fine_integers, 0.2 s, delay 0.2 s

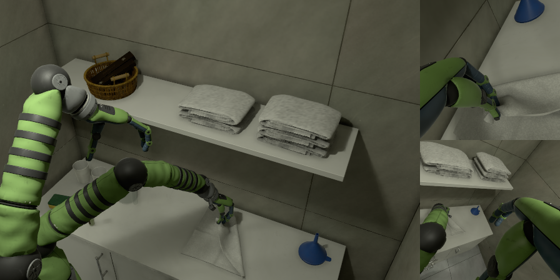R 355 69 755, 0 0 -100, 100 0 0, 118, tips 15 -28 141, 23 110 144, 6 110 144. L 741 307 74, -8 -1 -100, -100 -5 8, 2, tips 15 -30 146, 23 -47 144, 7 -46 145. Camera 307 -749 1414, 27 74 -62, 94 -34 0
35465,6877,75495,-22205,-22221,9,11810,1508,-2774,14082,2315,11015,14384,617,11043,14375,74087,30659,7412,22321,-21204,-817,155,1547,-3032,14627,2314,-4736,14358,673,-4637,14467

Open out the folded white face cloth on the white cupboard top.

35538,6849,75479,-22209,-22220,-7,11810,1507,-2774,14083,2316,11015,14384,617,11042,14376,81527,27306,10198,19616,-24995,877,0,1620,-4603,14526,2112,-3913,13971,617,-4035,14165
